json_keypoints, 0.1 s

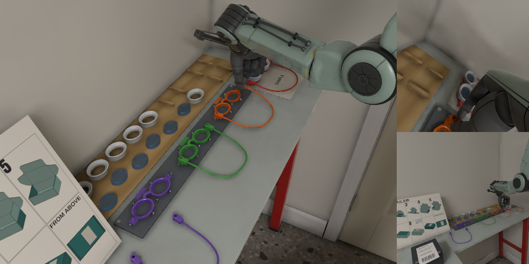R 549 -294 794, 0 1 -100, -5 -100 -1, 0, tips 19 43 148, 22 69 150, 8 54 76, -13 52 67. Base. Camera 218 587 1428, 36 -66 -66, -88 -47 0
{"arm": {"points": [548.9, -295.3, 913.8, 549.7, -284.5, 793.8, 548.6, -304.5, 793.7], "thumb": [19.3, 42.9, 148.4], "index": [21.6, 68.9, 150.1], "middle": [8.2, 54.3, 75.9], "ring": [-13.3, 52.2, 67.1]}, "base": [0.0, 0.0, 0.000]}

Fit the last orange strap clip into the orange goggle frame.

{"arm": {"points": [548.8, -294.4, 913.6, 549.6, -284.5, 793.6, 548.5, -304.4, 793.6], "thumb": [19.6, 50.1, 146.2], "index": [22.5, 62.8, 147.9], "middle": [8.2, 53.7, 75.9], "ring": [-13.3, 51.4, 67.3]}, "base": [-0.1, 0.0, 0.000]}
